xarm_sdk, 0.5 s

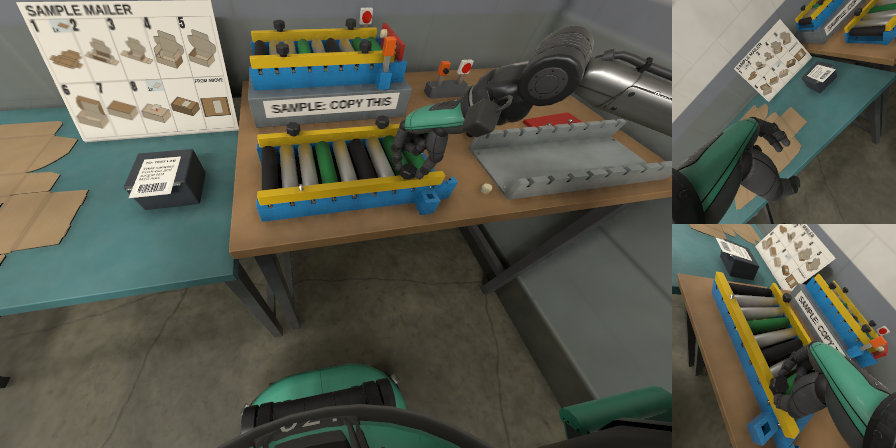R 463 -215 945, 0 1 -100, 82 57 0, 13, tips 10 28 125, 19 66 126, 7 44 69, -10 42 62, -22 41 56. L 274 559 1063, 1 0 -100, -98 19 -1, 46, tips 15 -16 124, 24 -78 126, 7 -77 125, -10 -40 66, -22 -39 59. Base. Head -10 45. Camera 152 -14 1243, 57 -12 -82, -17 -98 3
right.set_servo_cartesian([462.5, -214.7, 944.8, 180.0, -0.4, 125.1])
right.set_gripper_position(111)
right.move_thumb(10.5, 27.9, 124.8)
right.move_index(19.3, 66.5, 126.0)
right.move_middle(6.7, 44.5, 69.1)
right.move_ring(-9.7, 41.9, 62.0)
right.move_little(-21.8, 41.0, 55.7)
left.set_servo_cartesian([274.0, 559.1, 1062.9, -179.5, 0.0, -101.2])
left.set_gripper_position(408)
left.move_thumb(15.2, -16.3, 124.3)
left.move_index(24.4, -77.7, 125.8)
left.move_middle(6.5, -77.0, 125.1)
left.move_ring(-9.7, -40.0, 66.0)
left.move_little(-21.6, -38.7, 59.3)
base.move(0.0, 0.0, 0.0)
head.move(-10.0, 44.9)

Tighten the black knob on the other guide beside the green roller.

right.set_servo_cartesian([462.0, -214.7, 944.9, 180.1, -0.3, 125.0])
right.set_gripper_position(175)
right.move_thumb(16.8, 22.7, 124.3)
right.move_index(15.1, 71.1, 125.5)
right.move_middle(6.6, 44.5, 69.2)
right.move_ring(-9.8, 41.9, 61.6)
right.move_little(-21.6, 40.9, 55.3)
left.set_gripper_position(406)
left.move_thumb(15.4, -16.9, 124.3)
left.move_index(24.4, -77.8, 125.8)
left.move_middle(6.5, -76.9, 125.1)
left.move_ring(-9.7, -40.0, 65.9)
left.move_little(-21.3, -38.8, 58.6)
head.move(-10.1, 44.9)
